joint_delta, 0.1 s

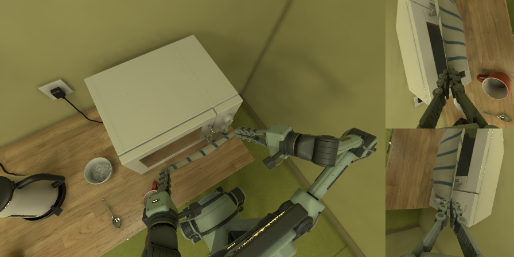R joints 140 59 -78 118 -70 89 -28, 433 -157 249, 66 29 -69, 72 0 69, 2. L joints 1 130 53 118 -53 65 -38, 435 132 247, 66 -29 -69, -72 0 -69, 2. Torso joints 229. Camera 348 107 824, 29 -21 -93, -50 -86 4

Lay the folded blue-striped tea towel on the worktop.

R467524485533492478503498 L478500480532486471516498 T501
